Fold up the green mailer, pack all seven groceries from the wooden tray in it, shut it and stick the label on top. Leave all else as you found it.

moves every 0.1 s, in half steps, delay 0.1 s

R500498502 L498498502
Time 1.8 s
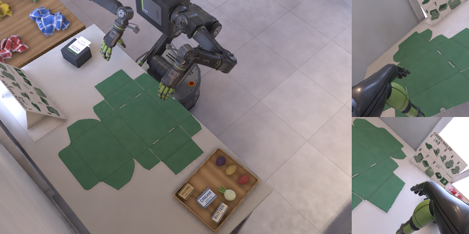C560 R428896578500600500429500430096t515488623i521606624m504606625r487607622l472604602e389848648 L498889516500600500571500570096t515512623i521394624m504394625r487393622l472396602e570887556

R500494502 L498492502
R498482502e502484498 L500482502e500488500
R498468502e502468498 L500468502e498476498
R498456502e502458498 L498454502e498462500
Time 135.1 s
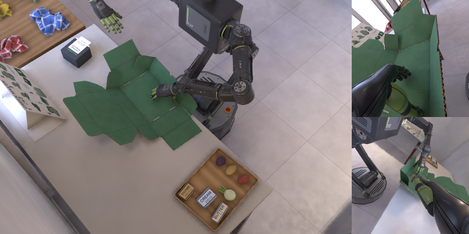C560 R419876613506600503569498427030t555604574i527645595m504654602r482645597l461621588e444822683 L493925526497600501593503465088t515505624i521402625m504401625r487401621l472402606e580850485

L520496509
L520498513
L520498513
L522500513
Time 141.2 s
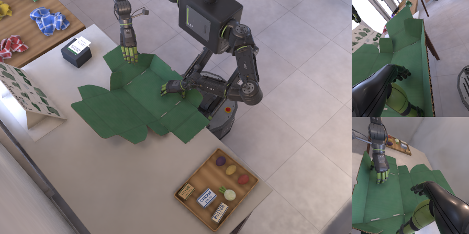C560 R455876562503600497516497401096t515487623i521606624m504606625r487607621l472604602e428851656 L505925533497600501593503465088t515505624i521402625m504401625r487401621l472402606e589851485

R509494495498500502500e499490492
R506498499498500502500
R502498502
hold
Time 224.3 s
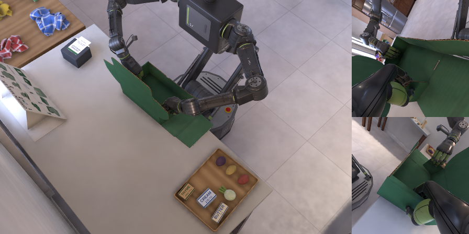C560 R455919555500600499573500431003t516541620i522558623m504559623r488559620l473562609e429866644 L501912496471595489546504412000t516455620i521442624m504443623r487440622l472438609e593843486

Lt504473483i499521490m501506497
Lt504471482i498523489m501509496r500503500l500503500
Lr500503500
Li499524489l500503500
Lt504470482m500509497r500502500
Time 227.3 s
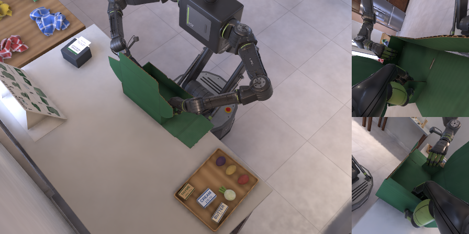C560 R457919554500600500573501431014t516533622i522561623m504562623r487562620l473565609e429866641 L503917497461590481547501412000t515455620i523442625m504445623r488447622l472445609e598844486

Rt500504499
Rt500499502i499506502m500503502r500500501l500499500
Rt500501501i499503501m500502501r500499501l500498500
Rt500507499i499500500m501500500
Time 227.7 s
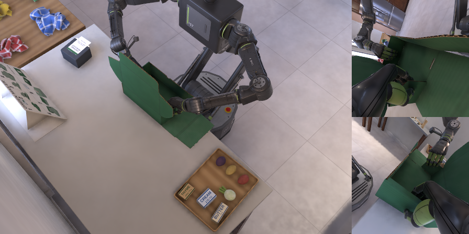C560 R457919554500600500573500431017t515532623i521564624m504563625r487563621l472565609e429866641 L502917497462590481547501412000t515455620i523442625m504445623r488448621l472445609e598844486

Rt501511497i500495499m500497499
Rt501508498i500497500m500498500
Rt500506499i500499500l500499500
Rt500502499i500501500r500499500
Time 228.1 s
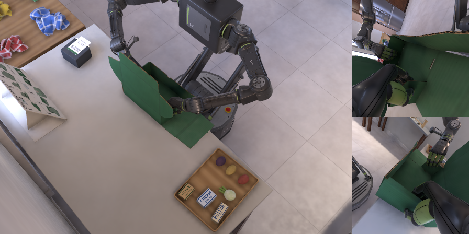C560 R457919554500600500573500431014t516534623i521563624m504563625r487562622l472563609e429866642 L502917497462590481547501412000t515455620i523442625m504445623r488448621l472445609e598844486

Rt500501500i500502500m500501500
R500500498t501509497i500497499m500498499r500498499
R498500502t503525491i499489497m500494498r500496499
R496500503t505538480i499481493m500489496r501494498
Rt505537479i499483493m501490496r501494498
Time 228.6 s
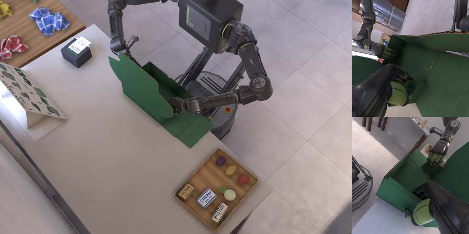C560 R457919554500600500573500431010t516536623i521561623m504561624r487561621l472563609e429866642 L502917497462590481547501412000t515455620i523442625m504445623r488448621l472445609e598844486

R501504496t505534480i500482493m501490496l500498500
R502514498l500497500
R502518498
hold
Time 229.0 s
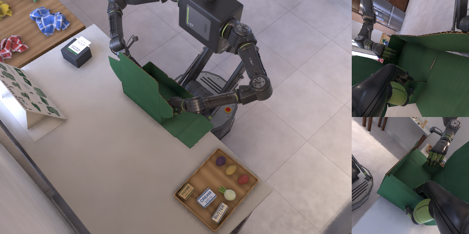C560 R456920555500600500573500431003t516540622i523558623m505558624r488559621l472561609e429867643 L502917497462590481547501412000t515455620i523442625m504445623r488448621l472445609e598844486

R502518500t504534479i497483492
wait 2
R502526500t504532482i498485494m500492497r500497499
R500532502t503527486i498488495m500494497r500498499
R500538502t502524489i498490496m500495498r500498500
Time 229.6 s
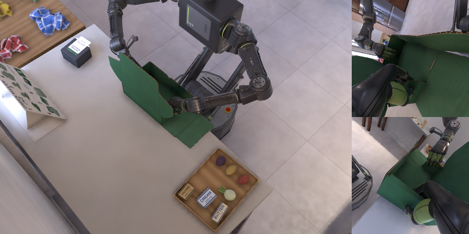C560 R456920555500600499573499431002t517540621i522558623m505558623r488558620l472560609e429867643 L502917497462590480547501412000t515455620i523442625m504445623r488448621l472445609e598844486

R498544502t502521491i499491497r500499500
R498544502t502519492i500492497m500496499
R499540504t502517493i500492498
R499536506i500493498
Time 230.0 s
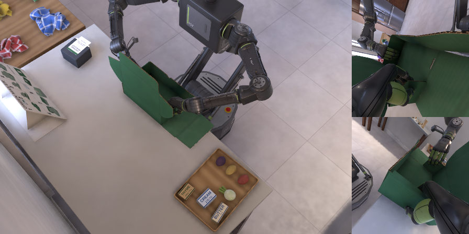C560 R456923555500600499573499432003t516540622i521559623m505559623r488559621l472560609e429869643 L502917497461590480547501412000t515455620i523442625m504445623r488448621l472445609e598844486

R499534506t502515494
Rm500496499
Ri499493498
Rt502515494
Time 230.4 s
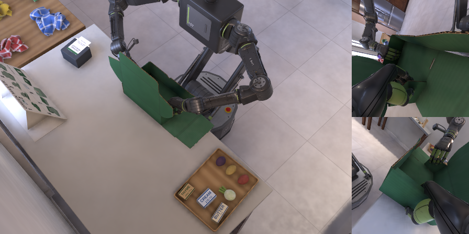C560 R456925555499600498573499432004t516540622i521559624m505559624r488559621l472560609e430870643 L503917497461590480547501412000t515455620i523442625m504445623r488447622l472445609e598844486

hold
R497530507
R497534507
R497540509t502514495i500494498
R495544509
R495548509
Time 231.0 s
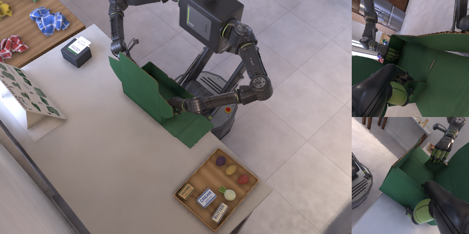C560 R456926555499600498573499432004t516540622i521559624m505559624r488559621l472560609e430870643 L503917497461590480547501412000t515455620i523442625m504445623r488447622l472445609e598844486

R494552511m500497499
R494556513
Rt501515494
hold
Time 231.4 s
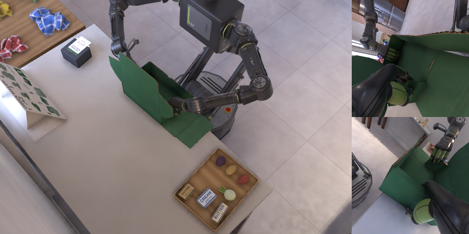C560 R456926554498600498573500432004t516539622i521559624m505559624r488559621l472560609e430870643 L503917497461590480547501412000t515455620i523443625m504445623r488447622l472445609e598845486

hold
R494558515
R494562515
R496502499500500500500 L495502497500500500500
hold
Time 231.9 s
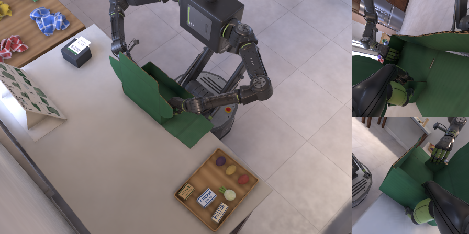C560 R456926554498600497573500431004t516539622i521558624m504559624r488559621l471559609e430870643 L503917497461590480547501412000t515455620i523443625m504445623r488447622l472445609e597845486

R495506497t501516494i500492497m500494498l501499500 L496504499
hold
hold
Rl500499500 L500504502500500498500
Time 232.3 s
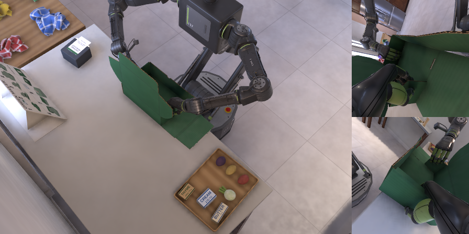C560 R455926554497600498573500432004t516539622i521559624m504559624r488559621l472559609e430870643 L502917497461590480547501411000t516455620i524442625m504445624r488448622l472445609e598845487

Rt501517493
R499512504
R497518507
R495526509
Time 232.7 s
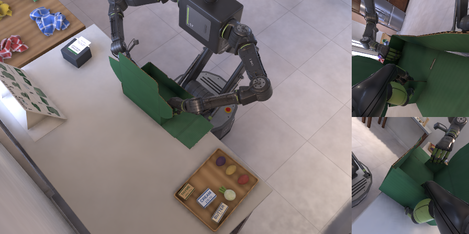C560 R455926554498600498573500432004t516539623i521558624m504558624r488559621l472558609e430870643 L502917497461590480547501412000t516455620i524442625m504445624r488448622l472445609e598845486

R495532509
R496538511
R494544513t501514495i499494499m500496499
R494546513t500505499i500498500m500499500r500499500
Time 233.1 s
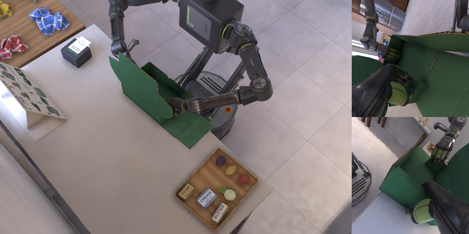C560 R455926554497600497573500432004t517539623i521558624m504558624r488559621l472558609e430870643 L502917497461590480547501412000t516455620i524442625m504445624r488447622l472445609e598845486

Rt500499500i500501500m500501500r500501500l500501500
Rt500498500i500503500m500503500r500503500l500503500
Ri500503500
L498504500
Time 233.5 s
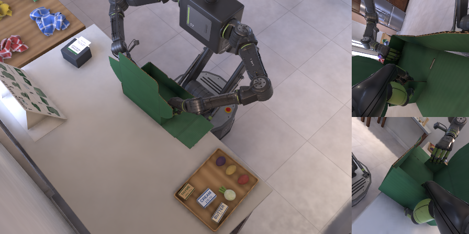C560 R456926553497600496573500431008t517536623i521559624m504559624r488559621l471559609e430871643 L502917497461590480547501412000t516455620i524442625m504445624r488447622l472445609e598845486

hold
Rt500502499
hold
Ri500502500
hold
Ri501502500
Rt500502499
R494542515i500499500
R494530511499500494500t500503499
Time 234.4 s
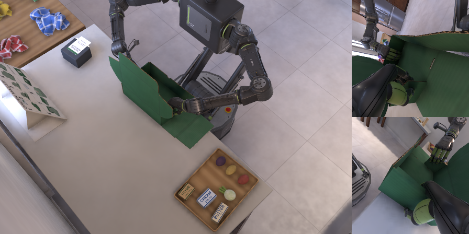C560 R456926553497600496573500431010t517536623i522562624m504561624r488561621l471561609e430871643 L502917497461590480547501411000t516455620i524442625m504445624r488447622l472445609e598845486

R495514507494500489500t498496502i499502502m500502501r500502501l501505500
R495506507492500485500t498495502
R495500507488500486500t498495502
R495506507490500489500
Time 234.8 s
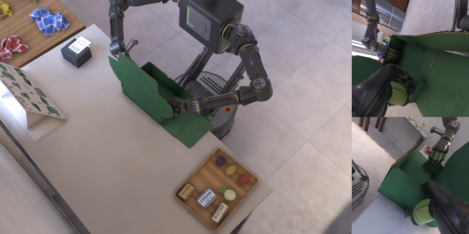C560 R456926553503600493573493432017t515531624i521564625m504563625r488563622l472565609e430872645 L502917497461590481546501411000t516455620i524443625m504445624r488447622l472445609e598845486

R497516507i500499500
R495526507
R493534509t500501499
R492538511t501502499e503510506
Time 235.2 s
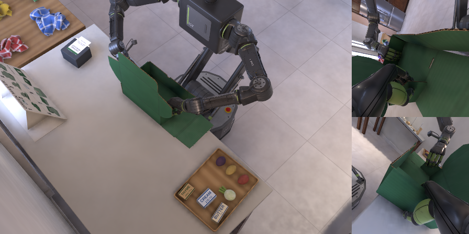C560 R456926553506599489572488432020t514528625i521564626m504564626r488563622l472566609e431873646 L502917497461590481546501411000t516455620i524443625m504445624r488447622l472445609e598845486

R492542513e503510506
R492542513t500503499
R492542513t500503499
Rt500504499m499499499
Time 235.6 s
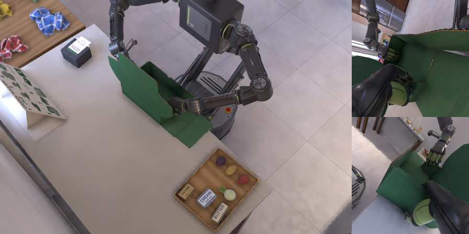C560 R456926553505599489572489432020t515529624i521564626m504564626r488563622l472566609e431873646 L502917497461590480546501411000t516455621i524443625m504445624r488446622l472445609e598845486

hold
R492540513
R495522509t500504499i500499499
R499502506
R501494504504500499500m501499500
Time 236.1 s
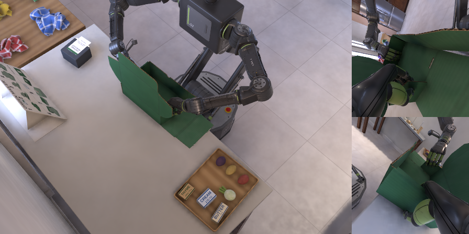C560 R456926553505599490572489432019t515530624i521563625m503563625r488563622l472566609e431873646 L502917497461590481546501411000t516455620i524443625m504445624r488447622l472445609e598845486

R501492504509500505500t501505499i500498500r500495500l500495500 Lt504469481
R501492504509500509500t502514496i500493498m501496499
R499492504507500509500t503524491i499487496m500493497
R498492502505500505500t503527489i499486495m500493497r500495498
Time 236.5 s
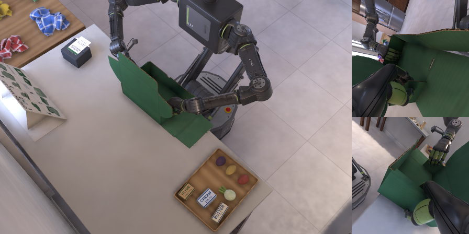C560 R456925554500600496573497431010t516535623i521560624m504561625r488560622l472562609e430871644 L502917497461590481546501411000t516455621i524443625m504445624r488447622l472445609e598845487

R498496502i499489496m500494498r500495498l501498500
R499504504i500488496
R499510504t502522490i500487495m500494498l500497500
R499514504t502523490i500486495l500498500
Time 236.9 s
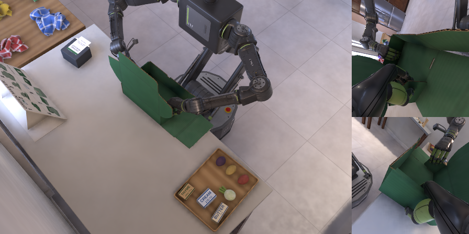C560 R455925554499600498573499432004t516539622i521558624m504559624r487558621l473559609e430870644 L502917497461590481546501411000t516455621i524443625m504445624r488447622l472445609e598845487

R497518507m501494498l500498500
R497520507m501494498
hold
Rt503524489i499487495l501498499
hold
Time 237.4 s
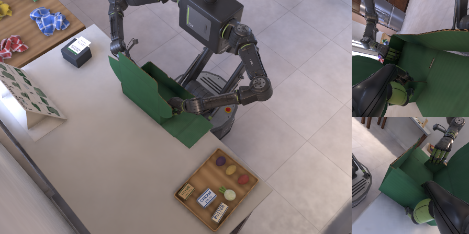C560 R455925554499600497573499432003t516539622i521557624m504558624r487558621l472557609e430870644 L502917497461590481546501411000t516455621i524443625m504445624r488447622l472445609e598845486

Lt502474486i496519492m501508496r500504498
L500502500t501490496i498507498m500503499r500502499
L500500500t500501500i501499500m500499500r500499500l500499500
L500498500t501503500i502497500m500497500r500497500l500497500
L500496500t500505500i502495500m500495500r500495500l500494500
L505480505t500519502i501485499m500488500r500484500l500483500
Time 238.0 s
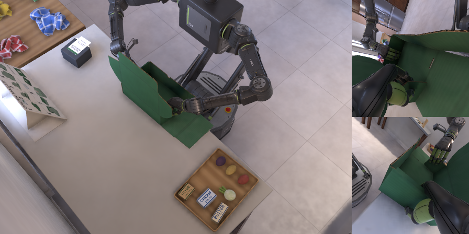C560 R455925554499600497573499432003t516539622i521557624m504558624r487558621l473557609e430870644 L502917497461590481546501411001t515457621i523441626m504443624r487445622l472444609e598845486

L510460511t500523503i499485500m500484501r500481500l500484501
L519440515i498489500e530474510
L523430521500502500500t500505501i498500500m500496501r500496499l501496500e532470511
L513440534500512498500t500500501i498502500m500500501r500500499l500498499
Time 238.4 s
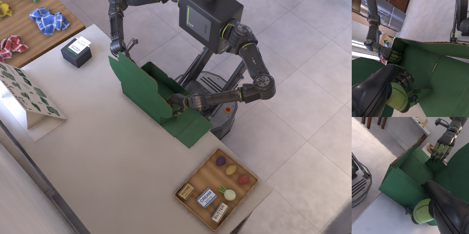C560 R455925554499600497573499432003t516539622i521557624m504558624r487558621l473557609e430870644 L505909499461590480546501411036t515478624i523426625m504428625r487427622l472427610e602841488

L497458549499522496500t500496500i499505500m500504500r500504500l500501499
L487476557501528494500t500492499i499502499m500501499r500503500
L481484558501532494500t500496500i500504500m500504500l500503500
L481490560499532494500t500493499i500504500m500502500r500504500l500504500
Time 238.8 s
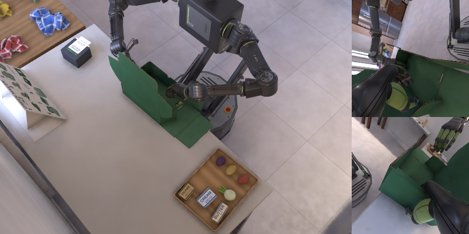C560 R455925554499600497573499432003t516539622i521557624m504558624r487558621l473557609e430870644 L506899508461591486534500406031t515476624i521430625m504429625r487429622l472427609e602837488

L481492562499532496500t502482495i500510498m500506499r500505500l500505500e446486494
L481492562501532496500t500497500i500505500m500505500r500505500l500505500e443486497
L483490559501532494500i500503500m500505500r500505500l500505500
L483492557499532494500t499506503i500501501m500504501r500505500l500505500
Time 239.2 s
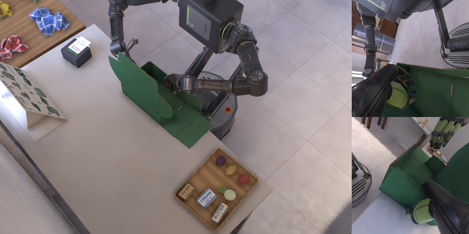C560 R455925554499600497573499432003t516539622i521557624m504558624r487558621l473557609e430870644 L502898521462592495510499401011t516462621i521438624m504434625r487434622l472432609e590835486

L481492558499532496500t499501501i500503500m500505500r500505500l500505500
L481496560501532496500t500498500i500504500r500504500
L481498560499532496500t500497499i500501499m500501499r500503500l501503500e431492509
L479500558499532496500t502483494i500508497m500504498e427490513
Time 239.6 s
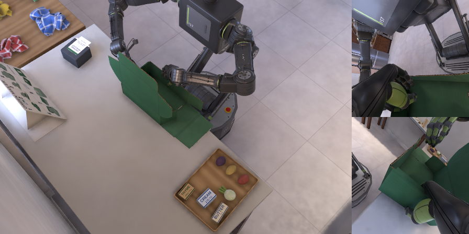C560 R455925554499600497573499432003t516539622i521557624m504558624r487558621l473557609e430870644 L498896534465594504486499401013t515468624i521440625m504440625r487440622l472438609e577834487

L479500558499530494500t500497500i500503500m500503500r500502500l500502500
L481502558501530494500i500500502l500501500
L481502558501532496500t499505503i500499502m500502501r500502500l500502500
L481500558499532496500t500499500i500501500m500501500e427502526
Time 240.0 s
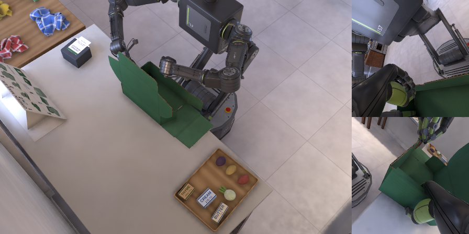C560 R455925554499600497573499432003t516539622i521557624m504558624r487558621l473557609e430871644 L494897547471595511463499407003t516461623i521443625m504443625r487442622l472440609e561833490

L481500560499532496500t501487496i499507497m500504499r500505500l500505500e426498532
L481502560499532496500t500497501i500505500m500504500r500505500l500505500e425502538
L481506560499530494500i500502501r500505500l500505500e429510539
L483528547499524496500t500502502i500502501m500503501e439522536
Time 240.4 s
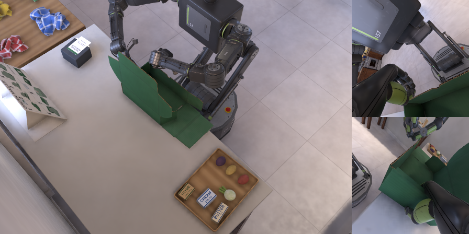C560 R455926554499600497573499432003t516539622i521557624m504558624r487558621l473557609e430870644 L490897560477596517441501419000t515457622i521446625m504446625r487446622l472445609e545834496

L487552530500518498500t500497499i500503499m500501500e455542523
L492556515t502482493i499511496m501505498e473554510
L497540505t504467483i499519491m501509495e492540501
L500522500500500500500t507459473i498525487m501512493
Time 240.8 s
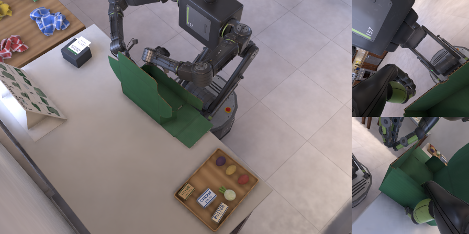C560 R455926554499600497573499432003t516539622i521558624m504558624r487558621l473557609e430870644 L487906567482596520431502428000t515457624i521448625m504449625r487449622l472447609e534841502

hold
hold
Lt507465476
hold
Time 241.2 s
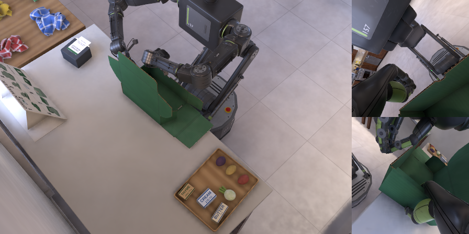C560 R455926554499600497573499432003t516539622i521558624m504558624r487558621l473557609e430871644 L487909567482596520431502428000t514451621i521448626m504450624r487449622l472447609e534844502

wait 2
L500498502m501512494
hold
L500498502
Lt507469480i497524488m502510495
Lt506471483i497522490m502508496
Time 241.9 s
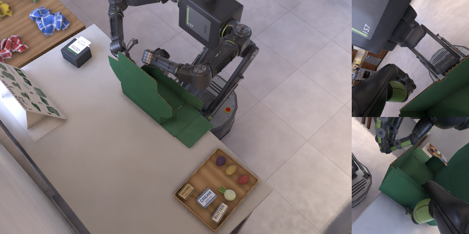C560 R455926554499600497573499432003t516539622i521558624m504558624r487558621l473557609e430871644 L487909568482596520431502428000t514450621i522448626m503452624r487449622l472447609e534844502

Lt506473484
Lt505477487i497519491m502507496
Lt504482491i497515493m501505497
Lt504479489i497517492m501506497
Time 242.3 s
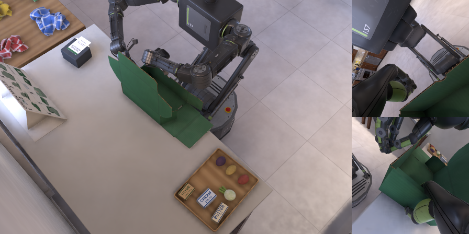C560 R455926554499600497573499432003t516539622i521558624m504558624r487558621l473557609e430871644 L487909568482596520431502428000t514450622i523448626m504451624r487449622l472447609e534844502

Lt505473485i497521491m500508496
Lt505472484i498522490
L498498498t505477487i499520491m501507496
L495498495t504491496i500512495m502503498
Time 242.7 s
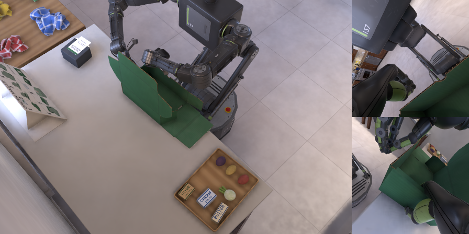C560 R455926554499600497573499432003t516539622i521558624m504558624r487558621l473557609e430871644 L487909568482596520431502428000t513450622i520447626m502451625r487449622l472447609e534844502

L493498493t504489495i499512495
L493500491498500502500t504478489i496516493m501507497
L493500491t505471483i496521490m501509495
L491498491t505474486i496520491m501508496
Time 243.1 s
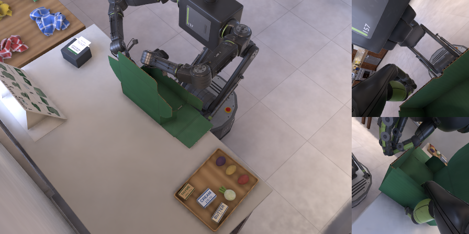C560 R455926554499600497573499432003t516539622i521558624m504558624r487558621l473557609e430871644 L485909566482596519431501428000t514449622i524449626m504451625r487449622l472447609e534844502

L491496491t503486493i496512495m501505497
L491498491498502502500t503486493i497513494
L493500493t503487493i498513494
Lt504485492i498515493m501506497
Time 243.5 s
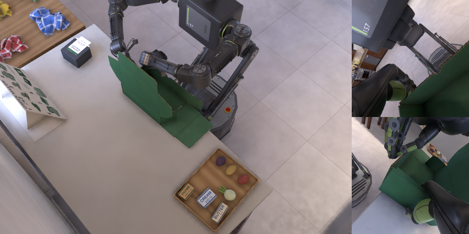C560 R455926554499600497573499432003t516539622i521558624m504558624r487558621l473557609e430871644 L484908564481596519430500428000t514448622i521447626m504450625r487449622l472447609e534844502

Lt505480489i498518492m501508496
Lt506474484i497522490m501510495
hold
Lt505477487i497519491m501509496
Lt504483491i497514493m501507496
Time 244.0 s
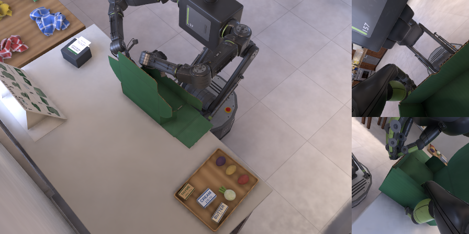C560 R455926554499600497573499432003t516539622i521558624m504558624r487558621l473557609e430871644 L483909564481596518430500428000t514447621i523450626m504450625r487449622l472447609e533844502

Lt504485492i497513494m501507497
Lt504483490i497514493m501507496
Lt505479488i497517492m501508496
hold
Lt505475485i496519491m501510495
Lt505477486i497518491m501509495
Lt505480488i497516492
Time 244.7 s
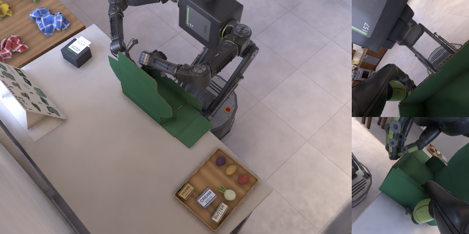C560 R455926554499600497573499432003t516539622i521558624m504558624r487558621l473557609e430871644 L483909564481596518430500428000t514447621i522450625m503450625r487449622l472447609e533844502

Lt504483490i497514493m501507496
Lt505480489i497515493m502508496
Lt505476485i495515492m502509495
Lt505475483i495516492m502509495
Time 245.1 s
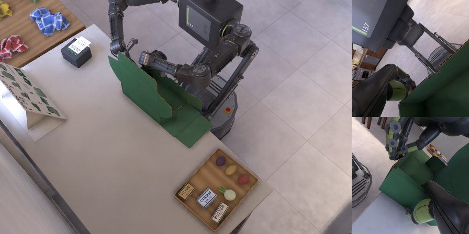C560 R455926554499600497573499432003t516539622i521558624m504558624r487558621l473557609e430871644 L483909564481596518430500428000t515443619i523453624m504451624r487449622l472447609e533844502

Li497519490
Lt506473481i497520489m500511494
Lt505472480i496522488
L500498498t505473480i496521488m499509495
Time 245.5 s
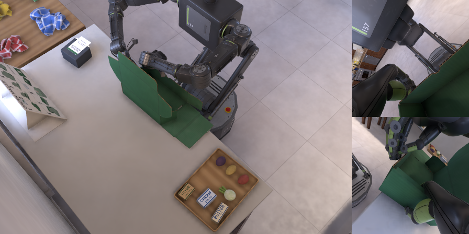C560 R455926554499600497573499432003t516539622i521558624m504558624r487558621l473557609e430871644 L483909564481596518430500428000t515442619i522452624m505452623r487449622l472447609e533844502

L495498493t505483489i497515493m501507497
L495494495t505486492i498512494m501505497
L500484502t508474481i497520489m502510495r500504500l500504500
L503470504i496522488m501511494e502478500
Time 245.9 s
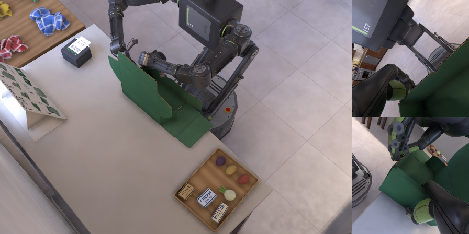C560 R455926554499600497573499432003t516539622i521558624m504558624r487558621l473557609e430871644 L483908563481596519430500428000t514442618i522452624m504452624r487449622l472447609e533844502

L500458502t505485491i498514493m501506497r500499500l500501500e502470502
L488460502r500498500l500497500
L472474504t504487492i498513494r500497500
L458486504i498513494l500498500
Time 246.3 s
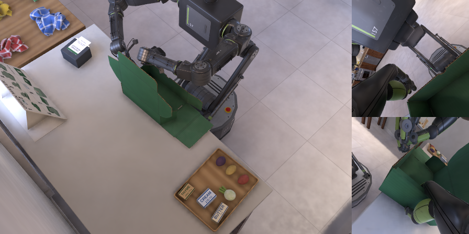C560 R455926554499600497573499432003t516539622i521558624m504558624r487558621l473557609e430870644 L481900564481596518430500428000t514441618i521453624m504452624r487450622l472449609e533840503

L452496505
L450502506t506486492i499514493e466522530
L452508505t506485491i499515493e464528532
L462512504
